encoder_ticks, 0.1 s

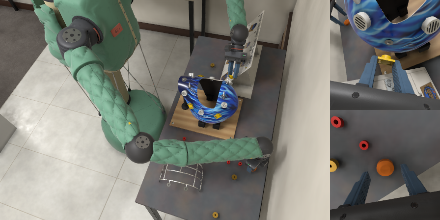R joints 78 35 -97 69 85 -73 55, 948 -273 760, 0 0 -100, 34 94 0, 58. L joints 84 53 -101 115 -82 35 -71, 710 91 904, 14 -68 -72, -79 36 -50, 29. Torso joints 670. Base. Camera 880 -822 2044, -30 44 -85, 90 43 -10
2935,2443,949,2830,3018,1214,2677,58,3008,2650,894,3359,1111,2446,1237,29,670,0,0,2048

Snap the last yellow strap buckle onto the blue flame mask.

2935,2443,949,2830,3018,1214,2677,58,3008,2643,891,3362,1096,2441,1254,0,670,0,0,2048
